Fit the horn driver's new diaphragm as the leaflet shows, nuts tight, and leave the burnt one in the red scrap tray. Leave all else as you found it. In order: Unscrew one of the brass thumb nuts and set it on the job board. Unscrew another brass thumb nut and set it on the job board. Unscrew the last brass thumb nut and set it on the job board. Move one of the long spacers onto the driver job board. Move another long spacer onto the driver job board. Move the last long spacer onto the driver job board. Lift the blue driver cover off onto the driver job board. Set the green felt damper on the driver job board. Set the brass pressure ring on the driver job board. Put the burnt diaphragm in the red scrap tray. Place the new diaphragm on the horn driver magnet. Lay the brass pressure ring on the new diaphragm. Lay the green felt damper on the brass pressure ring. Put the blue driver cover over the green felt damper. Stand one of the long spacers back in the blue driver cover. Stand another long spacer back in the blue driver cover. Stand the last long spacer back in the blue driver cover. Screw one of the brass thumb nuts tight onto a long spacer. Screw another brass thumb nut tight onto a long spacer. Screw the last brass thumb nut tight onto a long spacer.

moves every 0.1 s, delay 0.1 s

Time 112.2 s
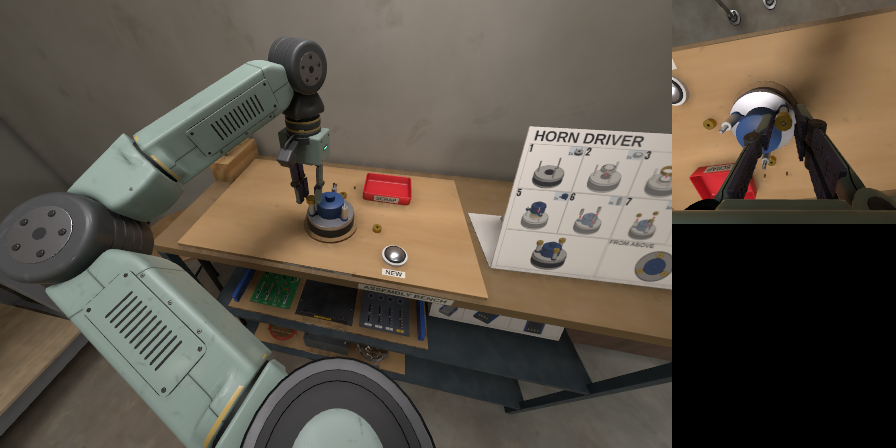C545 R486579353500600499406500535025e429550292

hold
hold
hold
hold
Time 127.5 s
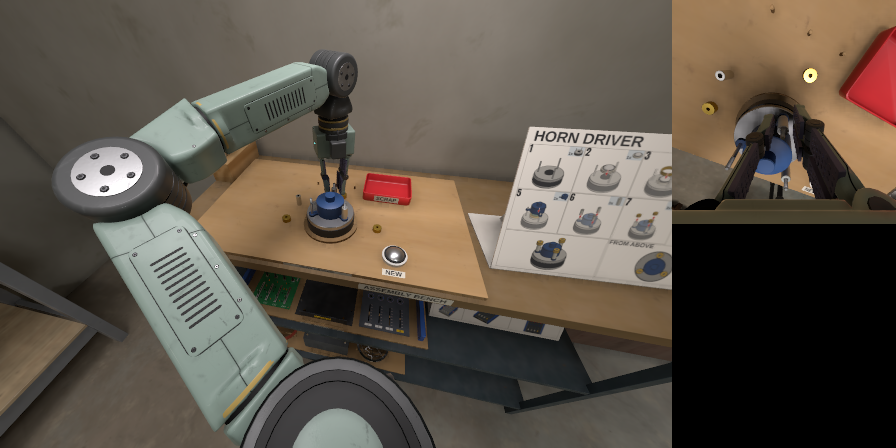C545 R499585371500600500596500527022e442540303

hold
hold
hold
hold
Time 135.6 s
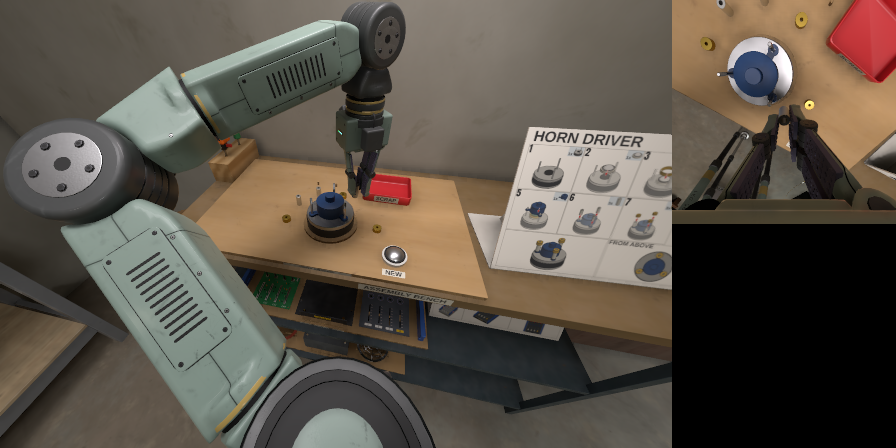C545 R515570350500600500593500537013e444534300

R543509509500500499500
R538514508e524512526
R533520508e521519526
R528527507e516517520
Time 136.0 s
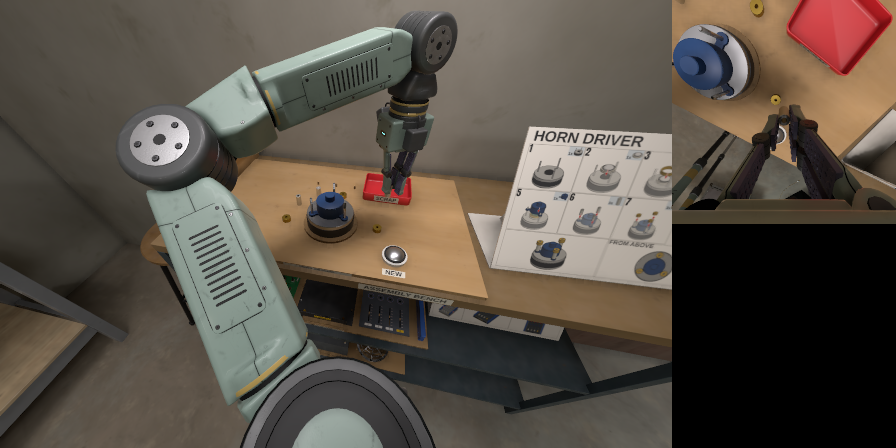C545 R536575354500600499593500537013e460538316

R522530505e512513514
R516534503e506514511
R511536502
R506531501
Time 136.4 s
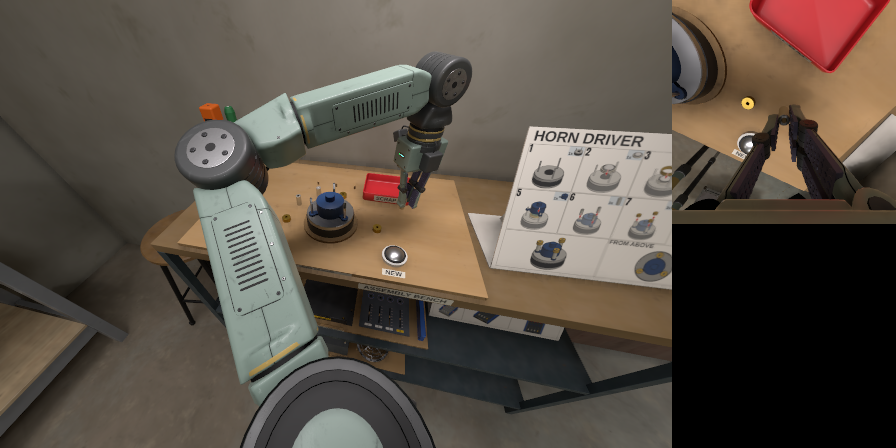C545 R544589356500600500593500537013e463544321

R502523500
R499514500
R499509500
R500504500
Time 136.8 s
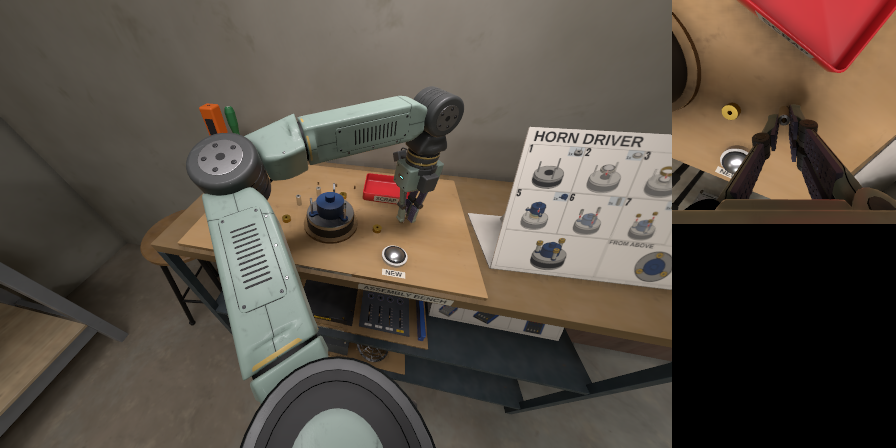C545 R545598356500600500593500537013e462548322

R500501500500500500514
R500501500500500500510
hold
hold
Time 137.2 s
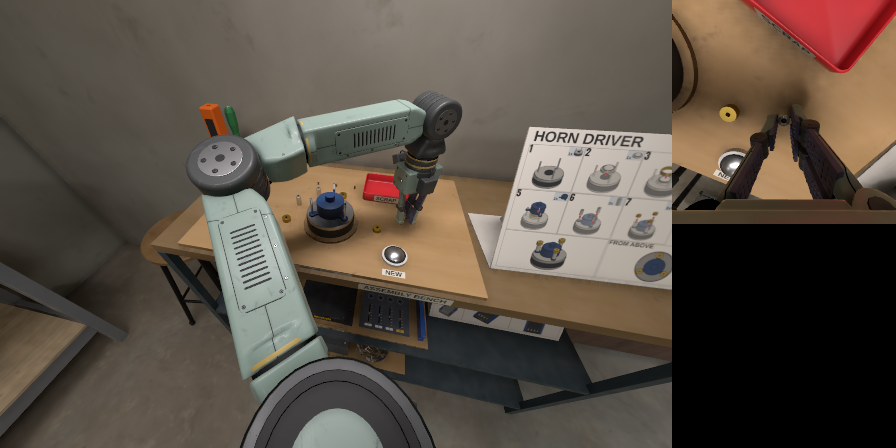C545 R545598356500600500593500537023e462548322

hold
hold
R500489500
R499477500
R496469500500497500505
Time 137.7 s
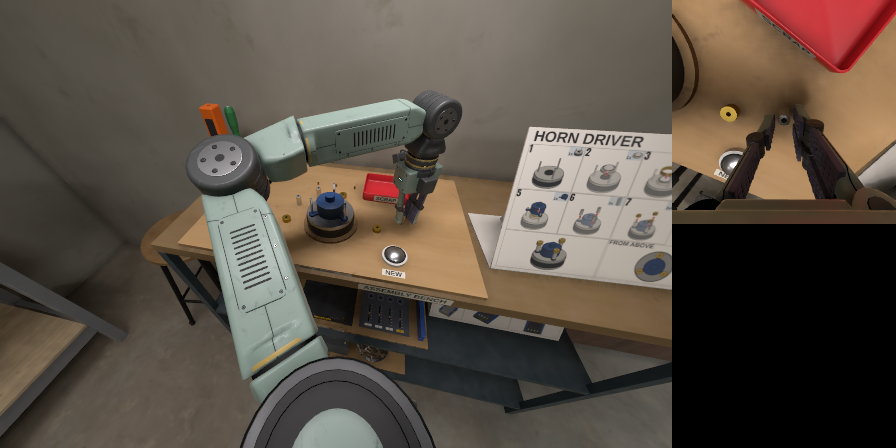C545 R545597356500600500593500537023e462547322

R491467500500494500503
R484468500500493500500
R478472501500491500500
R470478501500489500500
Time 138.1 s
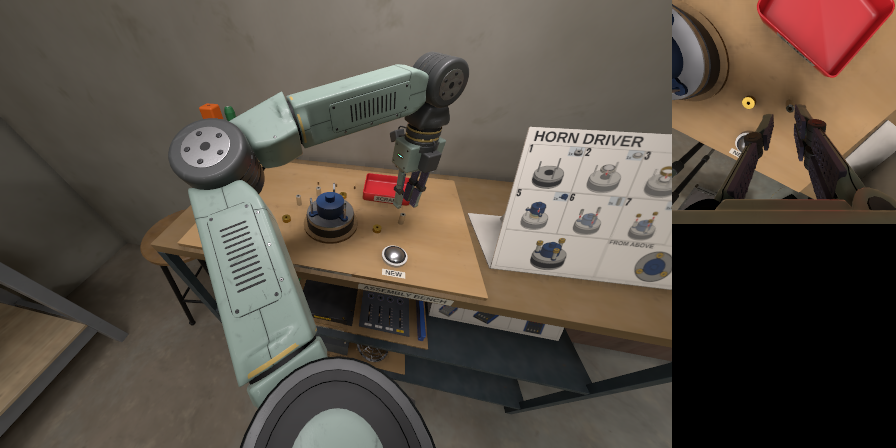C545 R540581356501600500589499545026e460539316

R464482501500489501504e479495483
R458487501499488501500
R453492502499487500506
R449495502500486500500
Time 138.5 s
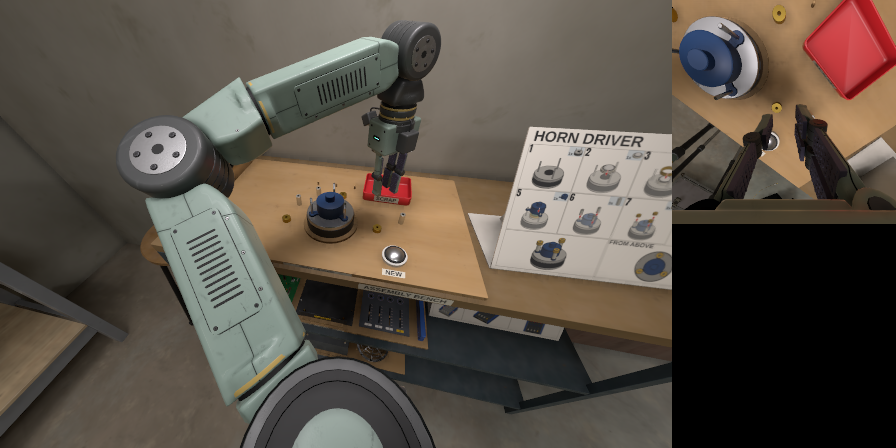C545 R526574357500600500581500558030e452537310

R448498501500486501500
R454500501500489501500
R464503501500493500500
R477505501
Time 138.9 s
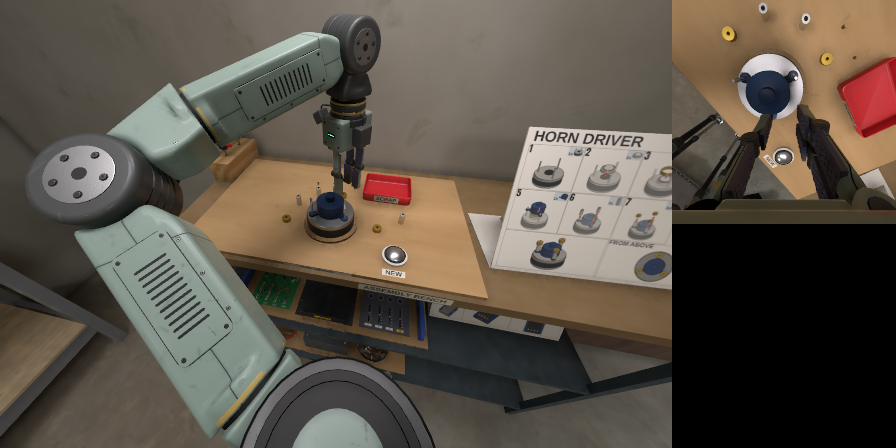C545 R502573357500600500568499574032e438539297

R488506500500499501505
R496504500
hold
R500500500499500500497
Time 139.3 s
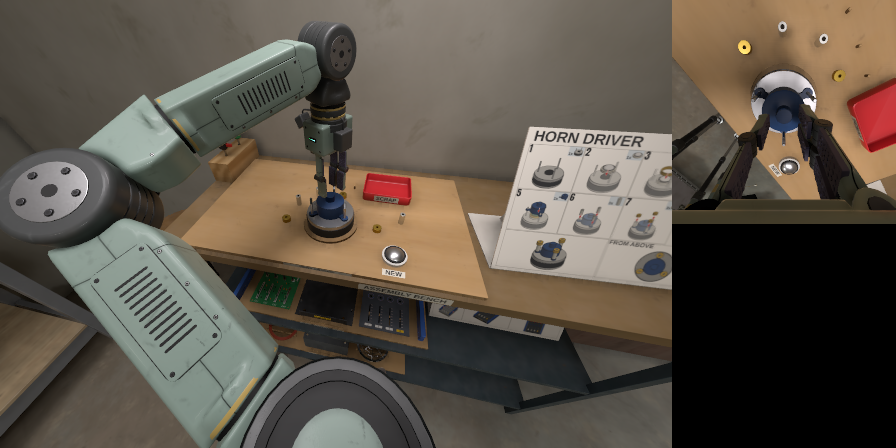C545 R497575357500600501566500575037e436540295

hold
R500500500500500500500
hold
hold
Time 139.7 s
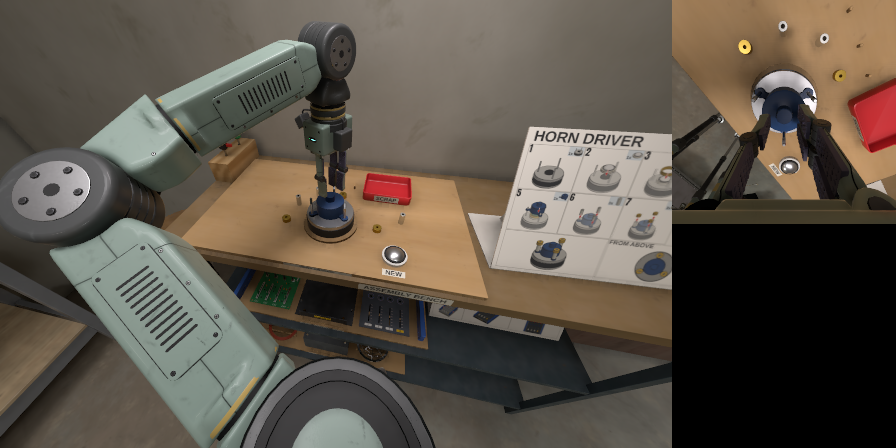C545 R497575357500600500566500575035e437540295

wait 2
R500508500
R500515501
R500514501
R500509500
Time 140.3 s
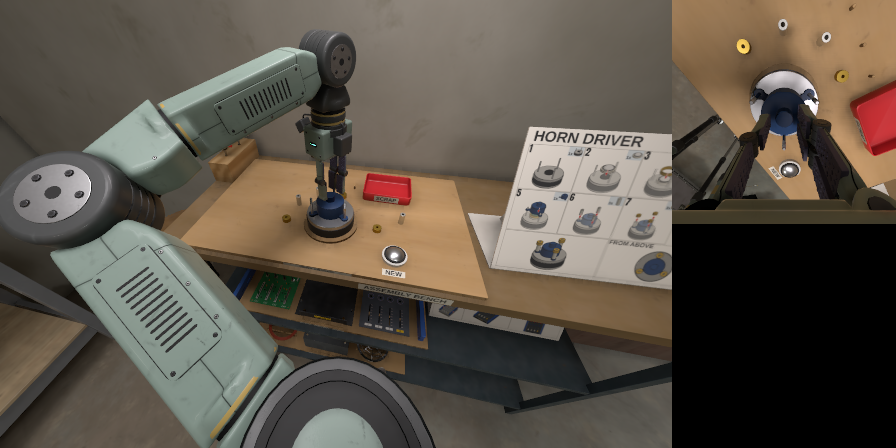C545 R497579357500600500566500575035e436541296

hold
R500502500
hold
R500500500500500500478
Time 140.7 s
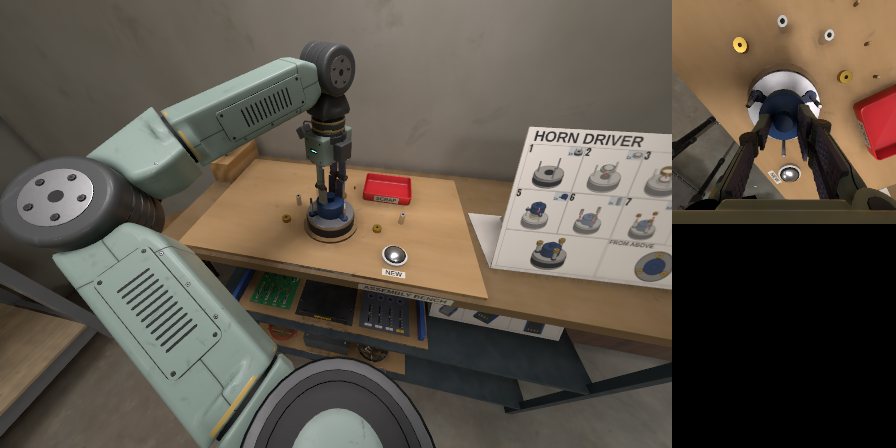C545 R497581357500600500566500575035e435542296

hold
hold
hold
hold
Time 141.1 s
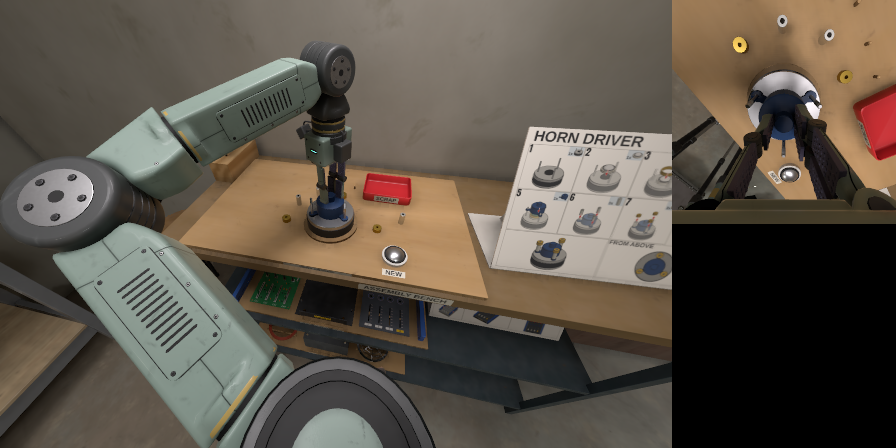C545 R497581357500600500566500575024e435542296

hold
hold
hold
hold
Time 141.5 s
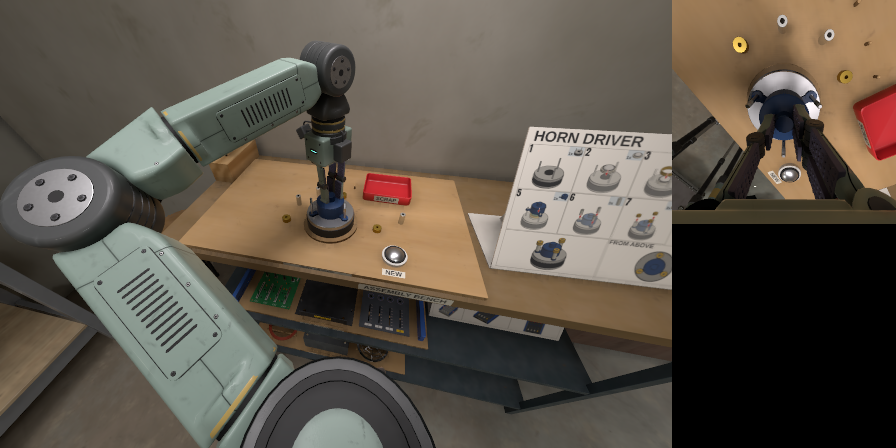C545 R497581357500600500566500575023e435542296

hold
R500489500e502498501
R500478500e505494501
R500471500
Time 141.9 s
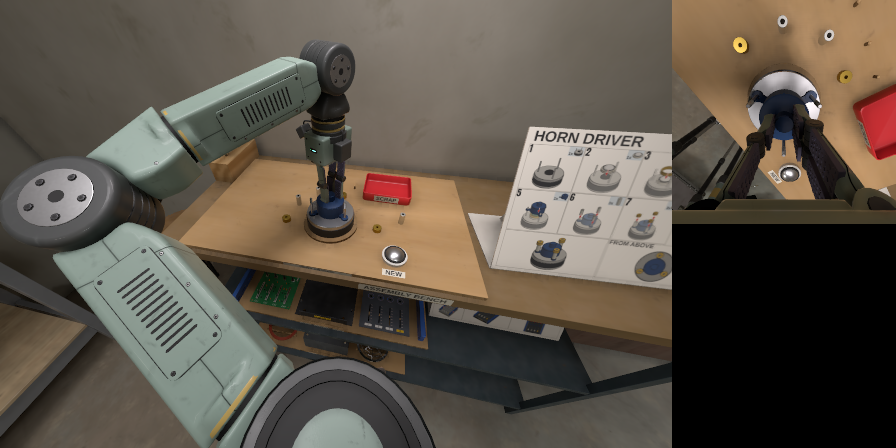C545 R497578357500600500566500575022e436541296

R500470500
R495474502
R487480505
R471488511
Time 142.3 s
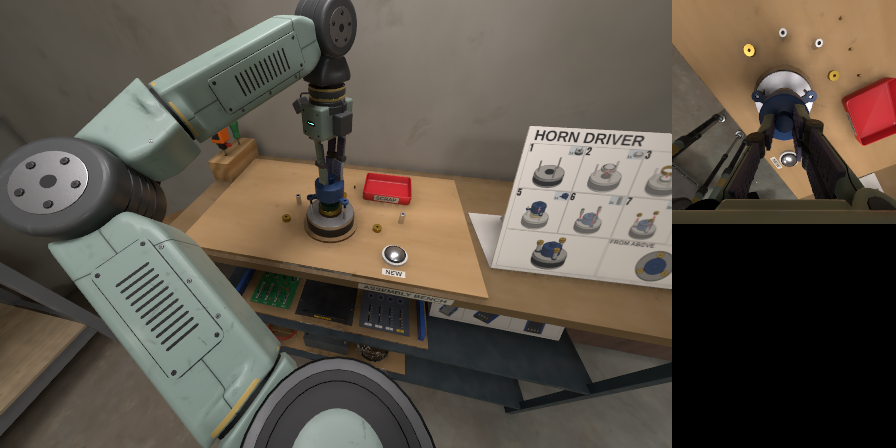C545 R496566358500600500566500575022e439536295

R458494515
R450499518
R449502518
R448506518
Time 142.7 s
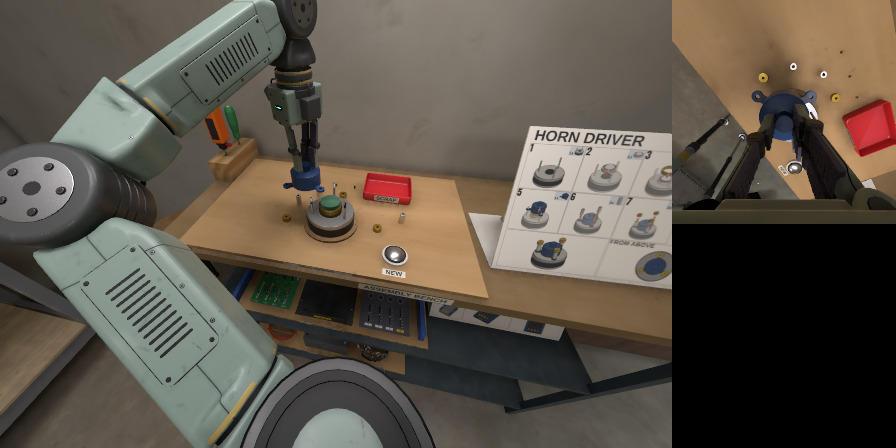C545 R477564365501600500566500575022e435539293

R451510517
R454516517
R460520515
R467525513
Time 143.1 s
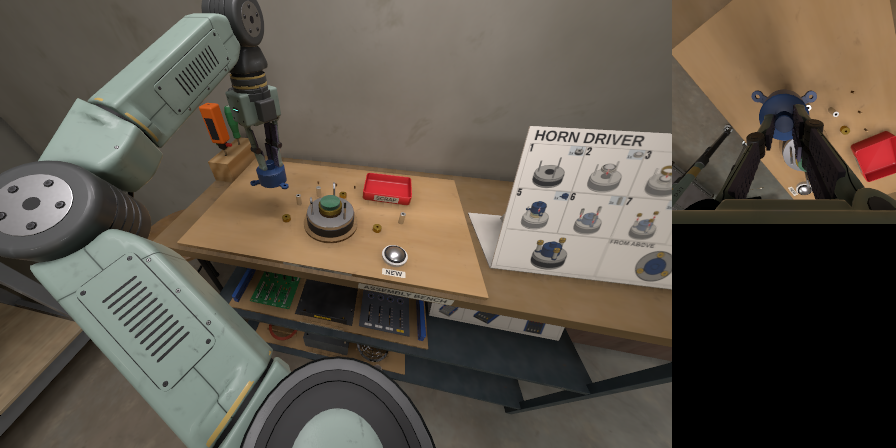C545 R456569372501600499566500575022e432543292

R474529510
R481533508
R487535505
R493530503e494505494
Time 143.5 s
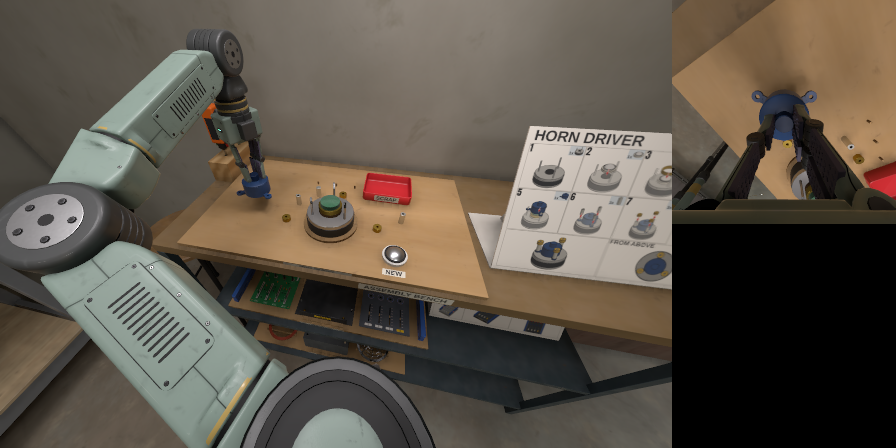C545 R446582376500600500566500575022e429551292

R497523501
R500513500
R500508500
R500503500
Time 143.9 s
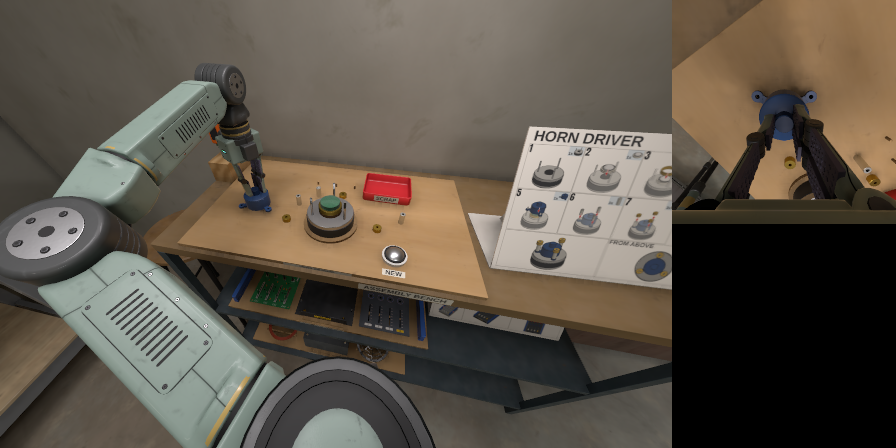C545 R444592377500600500566500575022e427552290

R500501499500500500514
R500501499500500500512
R500500500
hold
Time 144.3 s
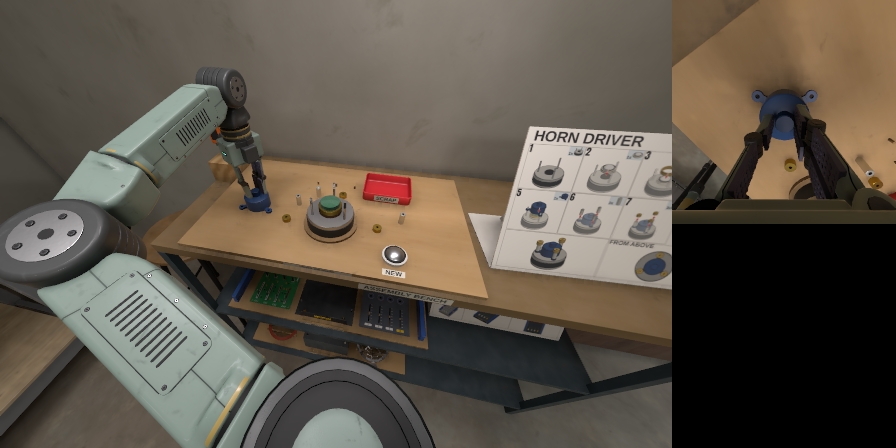C545 R444592376500600500566500575033e427552290

hold
hold
R500490500
R501479499500500500503
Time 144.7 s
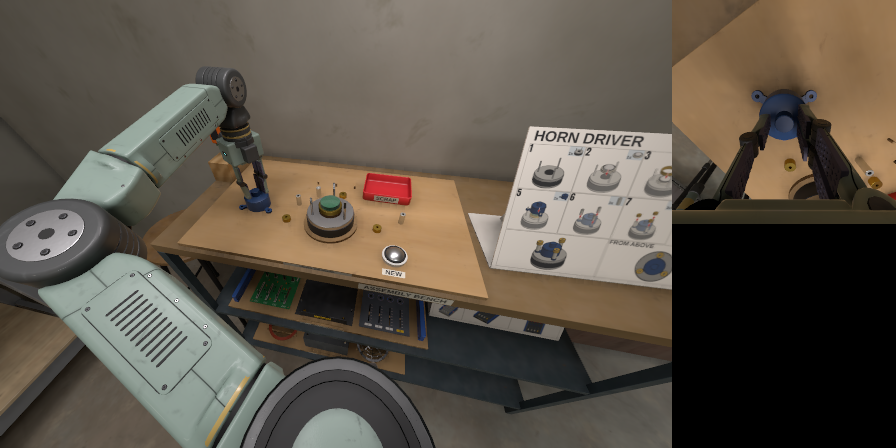C545 R444592376500600500566500575034e427552290

R507473497500501500500
R514474495500502500506
R522477492500502500500
R530480489500503500505
